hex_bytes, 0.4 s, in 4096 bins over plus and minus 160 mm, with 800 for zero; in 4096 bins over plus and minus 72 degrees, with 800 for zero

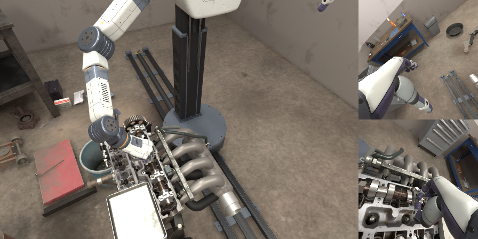R -136 732 474, -1 100 0, 100 1 5, 0, tips 18 36 105, 19 56 108, 7 44 68, -10 41 61, -22 40 55. L 364 216 507, 0 100 0, -44 0 90, 96, tips 15 12 123, 21 -106 124, 4 -106 125, -13 -107 122, -28 -104 102. Base. Camera 1474, -1 74 68, 100 1 0

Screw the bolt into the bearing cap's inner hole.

7F97E57FC802805BC5FFF7FA81F7F28027E77F480180F7E27FA80F7DB7FD80E7E2800800800800800800000800800800800800800800800800800800800800800800800800800
